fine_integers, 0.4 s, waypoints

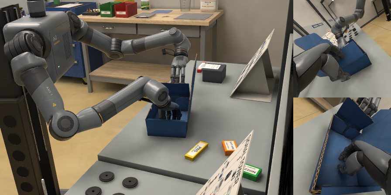R 549 -45 818, 0 1 -100, 44 90 1, 14, tips 17 32 122, 25 61 124, 6 65 124, -14 67 121. L 580 158 922, -2 -33 -94, 6 94 -33, 56, tips 17 -10 124, 27 -83 125, 6 -83 125, -16 -84 121. Base. Camera 616 -1233 1477, -12 91 -41, 99 10 -5
54850,-4491,81798,7155,30557,100,1450,1678,3203,12192,2479,6087,12360,560,6518,12386,-1438,6702,12083,58030,15771,92221,-915,-30822,5244,5639,1688,-1009,12389,2684,-8299,12490,560,-8298,12461,-1591,-8405,12107,0,0,0

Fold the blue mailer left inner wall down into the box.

54741,-4709,80588,7158,30625,-19,1965,1703,2841,12303,2472,6546,12488,560,6567,12411,-1487,6747,12087,57743,11073,90343,-920,-31070,3946,5724,1664,-993,12401,2674,-8294,12493,560,-8405,12463,-1580,-8389,12105,-3,0,-13
